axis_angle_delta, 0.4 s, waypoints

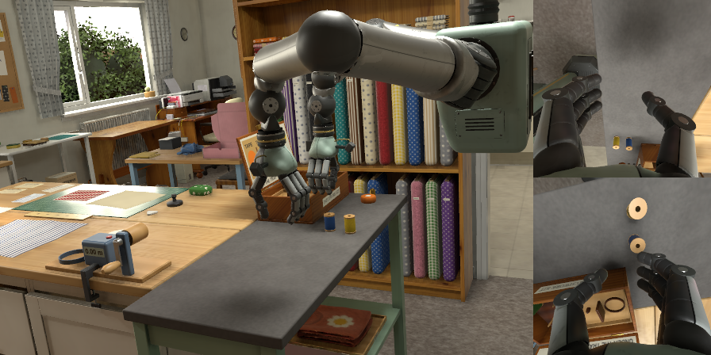R 486 -57 120, 0 4 -100, 11 99 4, 43, tips 0 -31 145, 23 30 147, 0 29 147, -23 30 147. L 427 361 177, -2 0 -100, 100 -5 -2, 59, tips 0 39 145, 23 -37 147, 0 -38 147, -23 -38 147. Base. Camera -98 1359 526, 47 -85 -23, -88 -46 -10

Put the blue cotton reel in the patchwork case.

right position: -1.3 3.8 -0.3; rotation: 0.07 0.00 1.00 6.3; gripper: 4.3; thumb: 0.0 0.0 0.0; index: 0.0 0.0 0.0; middle: 0.0 -0.1 0.0; ring: 0.0 0.0 0.0
left position: 0.0 -0.1 0.0; rotation: 0.91 0.40 -0.07 0.1; gripper: 6.0; thumb: 0.0 0.0 0.0; index: 0.0 0.0 0.0; middle: 0.0 0.0 0.0; ring: 0.0 0.0 0.0
base: 0.0 0.0 0.0
